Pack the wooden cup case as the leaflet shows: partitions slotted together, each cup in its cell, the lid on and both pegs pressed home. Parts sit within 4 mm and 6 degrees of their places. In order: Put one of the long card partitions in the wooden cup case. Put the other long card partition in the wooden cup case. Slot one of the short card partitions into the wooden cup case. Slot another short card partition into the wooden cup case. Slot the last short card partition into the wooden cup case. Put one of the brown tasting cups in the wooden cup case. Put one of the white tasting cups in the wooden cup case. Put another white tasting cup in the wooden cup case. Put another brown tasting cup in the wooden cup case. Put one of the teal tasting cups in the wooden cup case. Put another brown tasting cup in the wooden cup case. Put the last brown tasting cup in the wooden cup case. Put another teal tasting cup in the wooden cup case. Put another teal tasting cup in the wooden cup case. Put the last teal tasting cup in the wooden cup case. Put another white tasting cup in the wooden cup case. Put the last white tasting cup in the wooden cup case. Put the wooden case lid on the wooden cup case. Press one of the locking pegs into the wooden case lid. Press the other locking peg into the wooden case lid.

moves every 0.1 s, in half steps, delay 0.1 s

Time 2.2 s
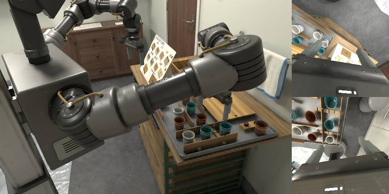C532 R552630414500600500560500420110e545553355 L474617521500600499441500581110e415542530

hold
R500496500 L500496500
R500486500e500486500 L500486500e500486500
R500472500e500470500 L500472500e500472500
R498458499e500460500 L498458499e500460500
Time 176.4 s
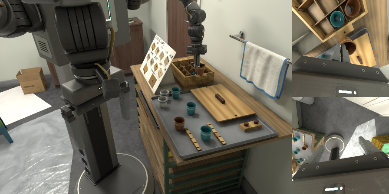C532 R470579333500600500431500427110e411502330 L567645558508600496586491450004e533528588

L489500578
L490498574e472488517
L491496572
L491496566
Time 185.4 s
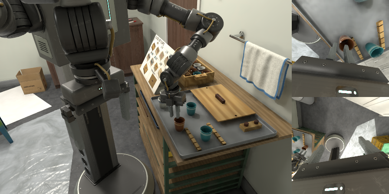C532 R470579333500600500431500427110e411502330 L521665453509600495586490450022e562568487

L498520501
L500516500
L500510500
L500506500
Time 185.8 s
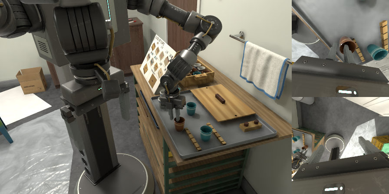C532 R470579333500600500431500428110e411502330 L521669453509600495586490450022e561571488

hold
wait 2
L500498500500500500478
hold
L500500500
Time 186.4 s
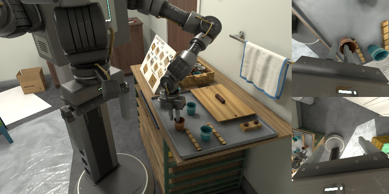C532 R470579333500600500431500428110e411502330 L521669453509600495586490450022e560572488

hold
hold
hold
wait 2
L500492500
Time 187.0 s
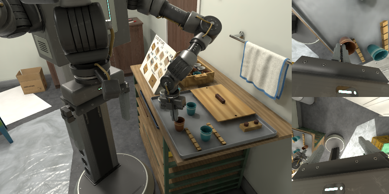C532 R470579333500600500431500428110e411502330 L521669453509599495586490450004e560572488

L500480500
L501470498
L500462500
L500454500
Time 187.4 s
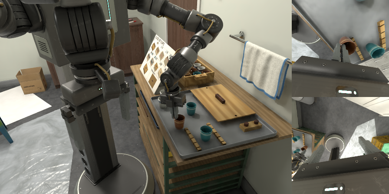C532 R470579333500600500431500428110e411502330 L521664453509600495586490450004e561569488

L498446499e510460482
L500438500e512444474
L503434505e514430473
L514444523e520436504
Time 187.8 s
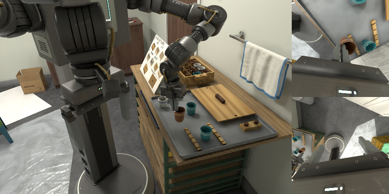C532 R470579333500600500431500428110e411501330 L521652453509599495586490450004e564560484

L529458544
L541476566
L549492579
L551500582
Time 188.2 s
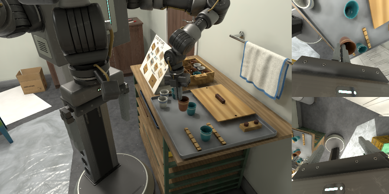C532 R470579333500600500431500428110e411502330 L530644466509600495586490450004e570550500

L551502580
L549498579
L549496581
L548498583
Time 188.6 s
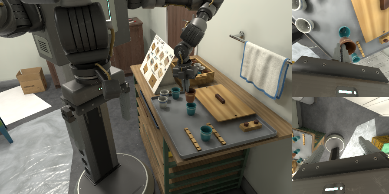C532 R470579333500600500431500427110e411502330 L539644481509600495586490450004e570548523

L550500584
L551500582
L553502580
L551502580
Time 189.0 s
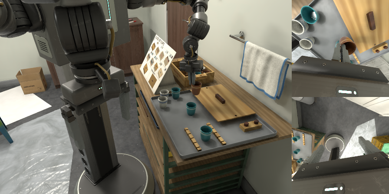C532 R470579333500600500431500427110e411502330 L550644499508600495586490450004e563544550

L548500579
L547498581
L546498583
L540498585
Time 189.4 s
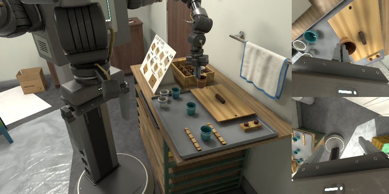C532 R470579333500600500431500428110e411502330 L561644517508600495586490450004e552539568

L534500589
L525498591
L518498593e448484547
L509498597e447486547
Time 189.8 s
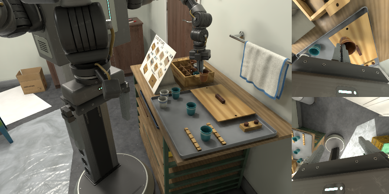C532 R470579333500600500431500428110e411502330 L568644536508600495586490450004e542535580

Re500502500 L501498594e448488541
L493498594e449484537
L485498592e450484533
L481500592e451484531
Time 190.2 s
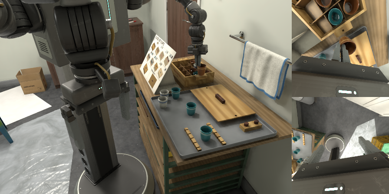C532 R470579333500600500431500427110e411502330 L568644557508600495586490450004e531531589

L482500589e455486526
L483500585e460488522
L483500585
L485498579
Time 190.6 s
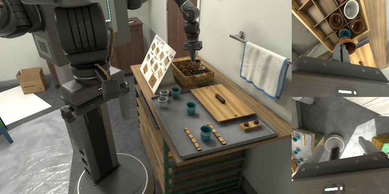C532 R470579333500600500431500428110e411502330 L564644576509600495586490450004e521528595

L486498575
L487496571
L485496571
L487498565
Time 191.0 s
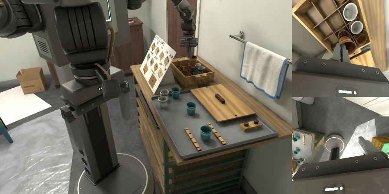C532 R470579333500600500431500428110e411502330 L561644592509600495586490450004e516526598

L488500561e486504506
L490506555
L490514547
L496528528
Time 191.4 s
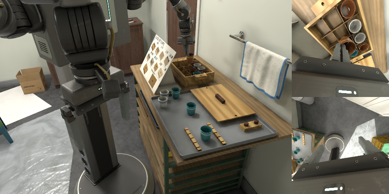C532 R470579333500600500431500428110e411502330 L558645605509600495586490450004e513526599

L499540510
L499542504
L499540502e510534495
L501536502502500499500e491546503
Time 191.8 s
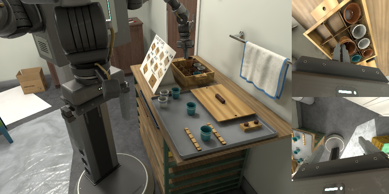C532 R470579333500600500431500428110e411502330 L558653608509600495586490450004e516532598

L501532502e461568511
L499528502e453576511
L497528497e463570504
L499524498e477552499
